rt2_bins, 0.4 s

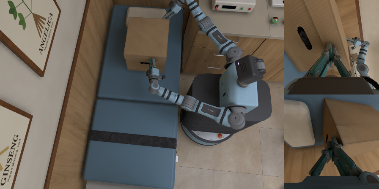R 494 -543 831, 55 31 -78, -18 95 25, 0. L 552 -194 811, 10 -97 -23, -32 -25 91, 0. Camera 523 546 2211, 5 -33 -94, -99 -10 -2

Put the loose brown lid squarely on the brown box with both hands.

0 127 128 115 128 128 128 255 127 129 116 130 128 129 255
